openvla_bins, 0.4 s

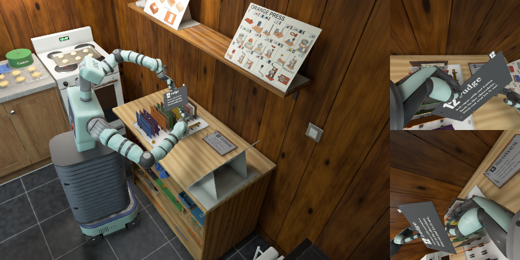R -83 -124 1855, -42 -74 53, 64 18 75, 18, tips 13 24 104, 18 54 106, 3 55 105. L -152 -258 1932, 22 95 -20, -58 -3 -81, 0, tips 13 -36 104, 18 -44 105, 3 -45 105. Base. Camera 1391, 3 -76 -65

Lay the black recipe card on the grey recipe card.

115 111 143 136 130 139 13 129 138 125 128 120 126 128 124 127 128 128 128 128 128 128 1 128 128 128 128 128 128 128 128 128 128 128 128
